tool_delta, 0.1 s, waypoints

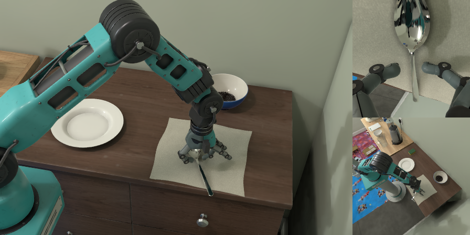R 89 937 869, -1 100 1, 96 1 29, 24, tips 0 -20 107, 19 86 108, 0 19 109, -19 86 108. Camera 962, 2 67 75, 100 -3 0

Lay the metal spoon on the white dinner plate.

R500500514500500499500t500500500i500501500m500500500r500501500
